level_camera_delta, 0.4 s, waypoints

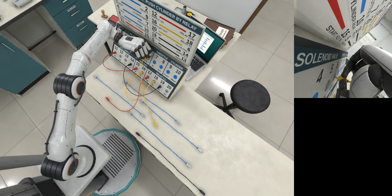R -38 715 537, 43 82 -38, 81 -54 -22, 0, tips 24 54 154, 26 81 156, 9 64 89, -15 61 79, -32 59 72. Base. Camera 892, -4 93 36, 100 5 0

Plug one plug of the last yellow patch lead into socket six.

R501503503500500500500t504519490i504481489m500500500r500500499l501500501
